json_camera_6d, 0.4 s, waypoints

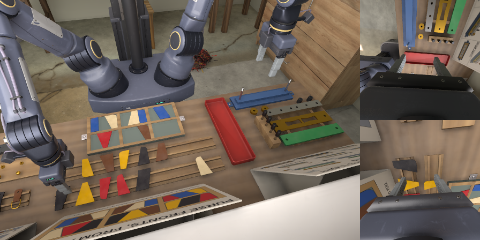R -335 171 665, -1 63 77, -26 -75 61, 75. L 281 -180 729, -2 64 77, 26 75 -61, 75. Camera 674, 2 -64 -77
{"right": {"position": [-0.335, 0.171, 0.665], "rotation": [-0.966, 0.189, -0.174, -0.257, -0.749, 0.610], "gripper": 0.075}, "left": {"position": [0.281, -0.180, 0.729], "rotation": [0.966, -0.184, 0.180, 0.257, 0.750, -0.610], "gripper": 0.075}}

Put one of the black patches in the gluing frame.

{"right": {"position": [-0.352, 0.211, 0.645], "rotation": [-0.966, 0.185, -0.179, -0.257, -0.747, 0.614], "gripper": 0.075}, "left": {"position": [0.281, -0.180, 0.729], "rotation": [0.966, -0.184, 0.180, 0.257, 0.750, -0.610], "gripper": 0.075}}
